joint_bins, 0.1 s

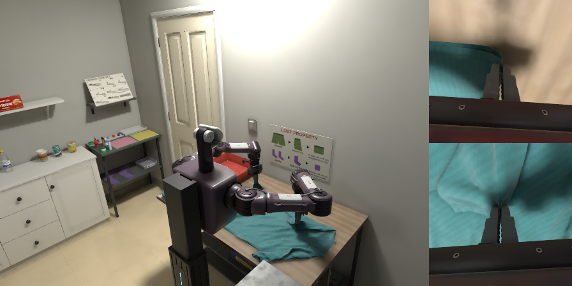R joints 89 54 -96 103 -83 -2 168, 467 -255 74, 0 0 -100, -49 -87 0, 3. L joints 95 10 -126 38 -67 35 33, 662 184 68, 0 -9 -100, 100 -1 0, 3. Torso joints 696. Base. Camera -697 -884 1100, 63 68 -39, 71 -70 -7

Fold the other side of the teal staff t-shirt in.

132 129 125 129 128 130 125 1 130 132 131 134 127 126 129 13 128 128 128 128
